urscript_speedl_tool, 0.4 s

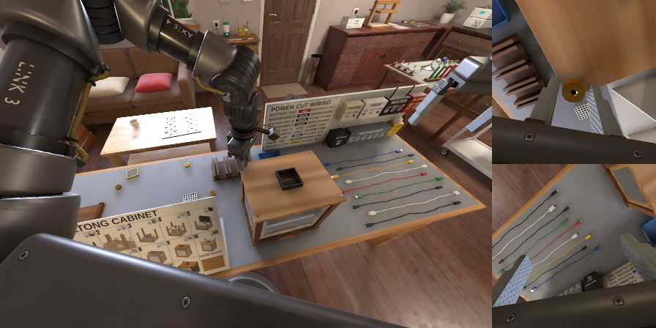R 449 223 309, 0 100 0, -98 0 21, 110. L -8 416 355, 0 100 0, -39 0 -92, 35. Base. Head 12 50. Camera 1455, 0 77 64, 100 0 0

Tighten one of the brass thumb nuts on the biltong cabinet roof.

speedl(in_tool([0.000, 0.000, 0.000, 0.00, 0.00, 0.00]), a=5) # right
rq_move(0) # right
speedl(in_tool([-0.004, -0.002, 0.000, -0.01, 0.00, -2.09]), a=5) # left
rq_move(174) # left
set_base([0.000, 0.000, 0.000])
set_head([0.00, 0.00])
